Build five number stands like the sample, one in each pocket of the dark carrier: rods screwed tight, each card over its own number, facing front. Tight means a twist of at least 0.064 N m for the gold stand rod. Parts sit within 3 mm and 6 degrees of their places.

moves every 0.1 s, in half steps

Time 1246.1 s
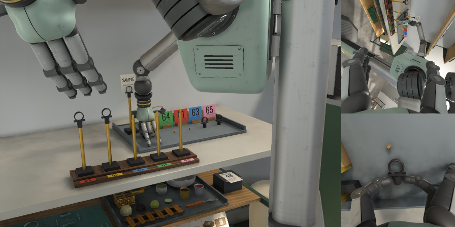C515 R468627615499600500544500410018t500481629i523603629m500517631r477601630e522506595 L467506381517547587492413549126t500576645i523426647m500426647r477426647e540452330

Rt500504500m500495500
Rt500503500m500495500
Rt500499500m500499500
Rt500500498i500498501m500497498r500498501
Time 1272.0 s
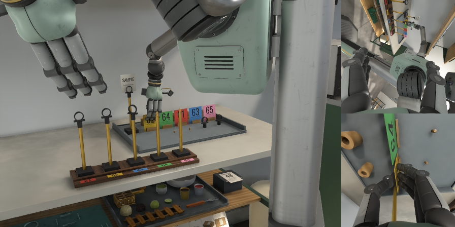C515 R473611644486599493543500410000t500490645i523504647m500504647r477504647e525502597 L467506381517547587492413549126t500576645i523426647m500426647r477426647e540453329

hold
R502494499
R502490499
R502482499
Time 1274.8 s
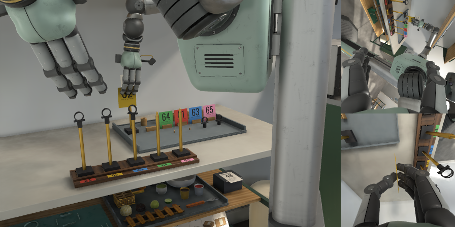C515 R457564575485599494540500408000t500490645i523504647m500504647r477504646e537482599 L467506381517547587492413549126t500576645i523426647m500426647r477426647e540452329

R477464434e459460487
R478464431e456458484
R480466430
R480466430e454464481
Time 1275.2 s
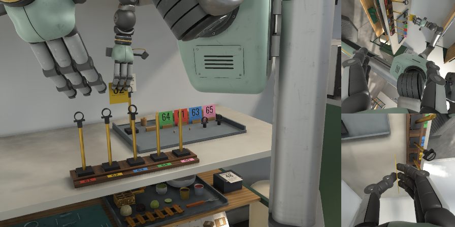C515 R451557560485599494540500408000t500490645i523504647m500504647r477504646e528474596 L467506381517547587492413549126t500576645i523426647m500426647r477426647e540452329

R482470429e455456476
R480468430
R482472434
R488482438
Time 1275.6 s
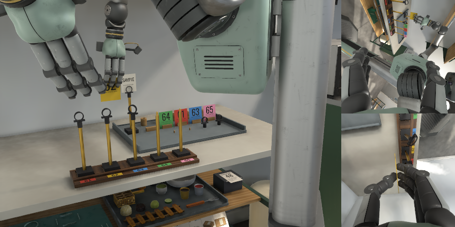C515 R447551545486599494540500408000t500490645i523504647m500504647r477504646e517466591 L467506381517547587492413549126t500576645i523426647m500426647r477426647e540453329

R494490446e465482480
R497496453
R497498460498500501500
R501502467
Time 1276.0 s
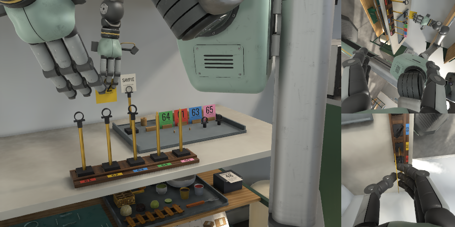C515 R445550535486599494540500408000t500490645i523504647m500504647r477504646e510464587 L467506381517547587492413549126t500576645i523426647m500426647r477426647e540452329

R502502475
R502502484
R501502493
R503500497
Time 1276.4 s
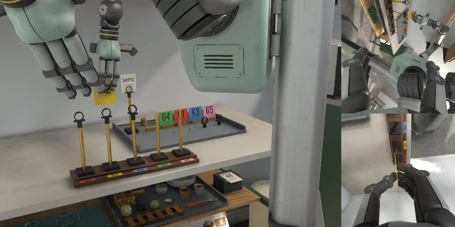C515 R445551532486599493540500408000t500490645i523504647m500504647r477504646e508463586 L467506381517547587492413549126t500576645i523426647m500426647r477426647e540452329

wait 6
R503500503
hold
hold
hold
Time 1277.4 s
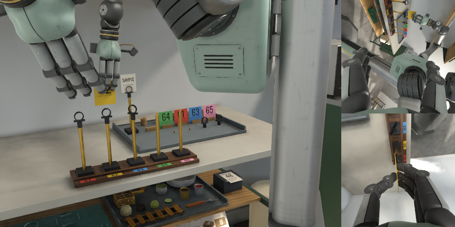C515 R445551532486599493540500408000t500490645i523504647m500504647r477504646e508464586 L467506381517547587492413549126t500576645i523426647m500426647r477426647e540452329

R503502501497498499500
R503504501495498498500
R502506504495498498500
R502506504495498498500
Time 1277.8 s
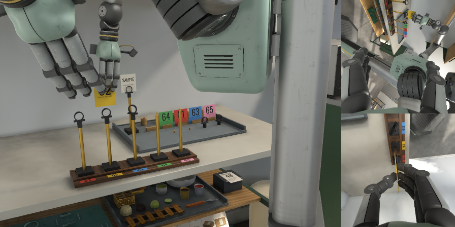C515 R445552532487599490541496409000t500490645i523504647m500504647r477504646e508465586 L467506381517547587492413549126t500576645i523426647m500426647r477426647e540452329

R501504502495498498500
R501504502495498498500
hold
hold
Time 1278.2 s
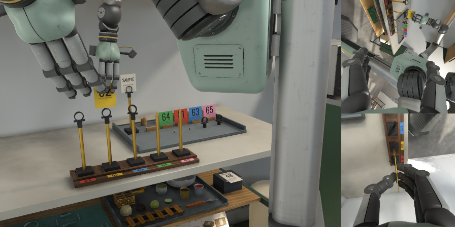C515 R445553532489598487542493410000t500490645i523504647m500504647r477504646e509466587 L467506381517547587492413549126t500576645i523426647m500426647r477426647e540452329

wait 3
R503502501
R503504501
R503506501
R503506501
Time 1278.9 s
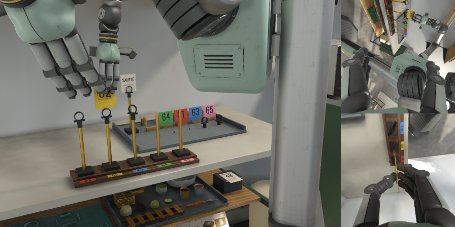C515 R445554532489599487542493410000t500490645i523504647m500504647r477504646e509467587 L467506381517547587492413549126t500576645i523426647m500426647r477426647e540452329

R503508501
R504510500
R504512500
R503512501i500494497m500493497r500495498
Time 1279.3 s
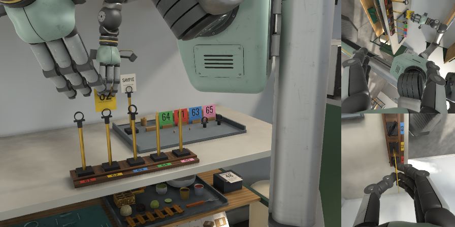C515 R445556532489599487542493410000t500490645i523504647m500504647r477504646e508468587 L467506381517547587492413549126t500576645i523426647m500426647r477426647e540452329

R503512501
R503512501
R503510501
R502508499
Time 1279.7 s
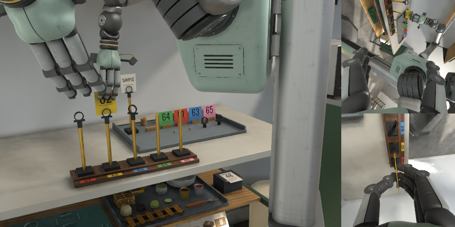C515 R445559532489599487542493410000t500490645i523504646m500504647r477504647e508469587 L467506381517547587492413549126t500576645i523426647m500426647r477426647e540452329

hold
R501502502
hold
R503500501
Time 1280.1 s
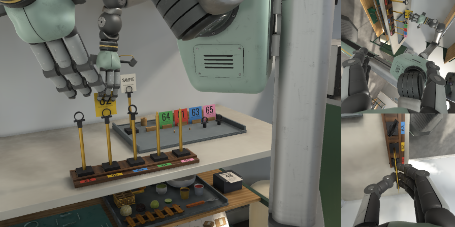C515 R445560532489599487542493410000t500490645i523504646m500504647r477504647e507470587 L467506381517547587492413549126t500576645i523426647m500426647r477426647e540452329

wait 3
R504500500
R504502500
R503504503
R503504503
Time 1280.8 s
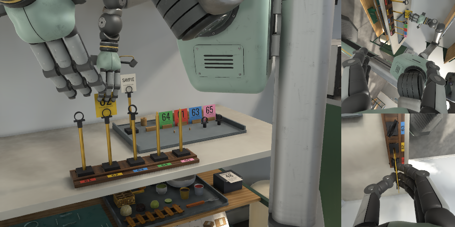C515 R445561532489599487542493410000t500490645i523504646m500504647r477504647e507470588 L467506381517547587492413549126t500576645i523426647m500426647r477426647e540452329

R503504501
hold
R503504501
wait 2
Rt500505498i500497499m500496498r500497499
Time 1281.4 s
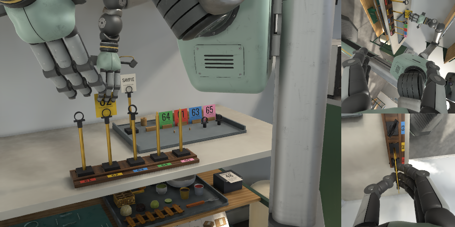C515 R445561532488598487542493410000t500490645i523504646m500504647r477504647e507470588 L467506381517547587492413549126t500576645i523426647m500426647r477426647e540452329

Rt500499500i500499500m500499500r500499500
R504502500i500501500m500501500r500501500
R504500500r500501500
Rt500500499i500501500m500501500r500502500
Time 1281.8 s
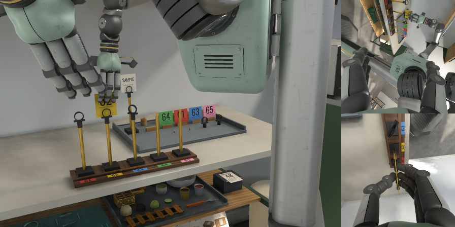C515 R445561532489599487542493410000t500488645i523505647m500505647r477506647e507470588 L467506381517547587492413549126t500576645i523426647m500426647r477426647e540452329

Rt500499500i500502500m500502500
Rt500495500i500505500m500505500r500505500
Rt500492500i500510500m500510500r500510500
Rt500491500i500512500m500512500r500511500
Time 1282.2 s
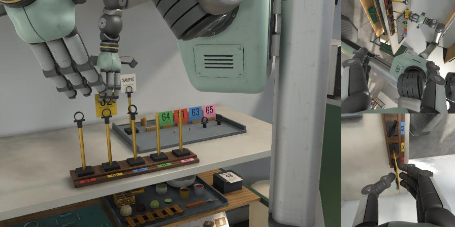C515 R445561532489599487542493410011t500483645i523512646m500512647r477512647e507470588 L467506381517547587492413549126t500576645i523426647m500426647r477426647e540452329

Rt500494500i500509500
Rt500498500
Ri500501500m500501500
R503494501t500497500i500504500m500503500r500504500e501492497
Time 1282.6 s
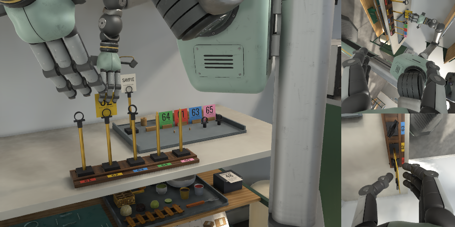C515 R445561532489599487542493410021t500480645i523518647m500519647r477518647e507470588 L467506381517547587492413549126t500576645i523426647m500426647r477426647e540452329

R504488500t500496500i500504500m500504500r500504500
R504480500i500504500
R505474502
R506464504
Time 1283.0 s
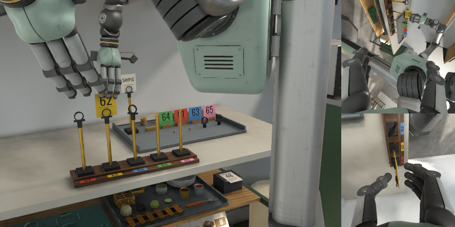C515 R446557533489599487542493410029t500476645i523522647m500522647r477522647e508468587 L467506381517547587492413549126t500576645i523426647m500426647r477426647e540452329

R505456507
R505460517
R505470535
R501488556
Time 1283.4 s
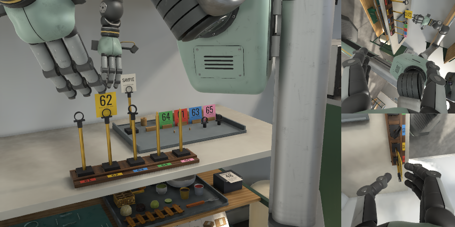C515 R446549538488598487542493410029t500476645i523522647m500522647r477522647e513465589 L467506380517547587492413549126t500576645i523426647m500426647r477426647e540452329

R499506577e533506516
R504520583
R510526583503500501500
R520536576
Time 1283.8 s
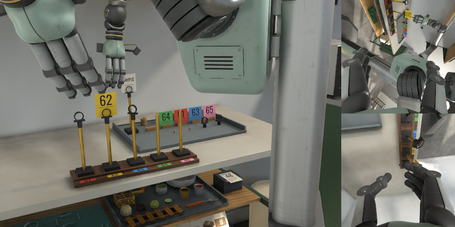C515 R447554555488599488542494410029t500476645i523522647m500522647r477522647e520468592 L467506381517547587492413549126t500576645i523426647m500426647r477426647e540453329

R531542570
R537546569501500502500
R540550566
R540550566503498501500e546524515
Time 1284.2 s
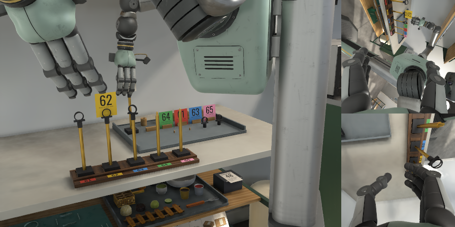C515 R454565570488599488543494410029t500476645i523522647m500522647r477522647e531476597 L467506381517547587492413549126t500576645i523426647m500426647r477426647e540453330

R539550568
R535550565
R537552564
R537552564503500501500
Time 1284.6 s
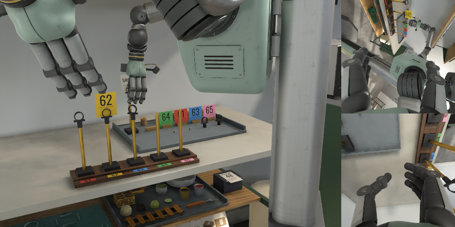C515 R462576584488599489543495410029t500476645i523522647m500522647r477522647e539482599 L467506381517547587492413549126t500576645i523426647m500426647r477426647e540452329

R536550563
R542548567
R544542570
R547532571
